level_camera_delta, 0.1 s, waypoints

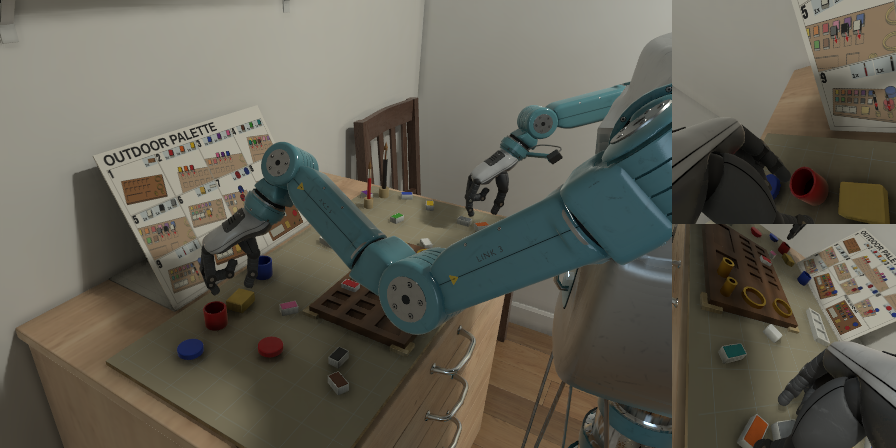R 335 495 1045, 0 100 0, -98 0 -20, 25, tips 15 19 124, 15 75 125, 6 44 74. L -171 469 704, 0 100 0, 94 0 35, 24, tips 15 -20 124, 15 -74 126, 6 -43 75. Base. Camera 554, 0 45 89, 100 0 0

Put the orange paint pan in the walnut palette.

R501502502500500500499t500500500i501499500m499500500 L501500500500502500500t500500500i500500500m500500500 B500500500
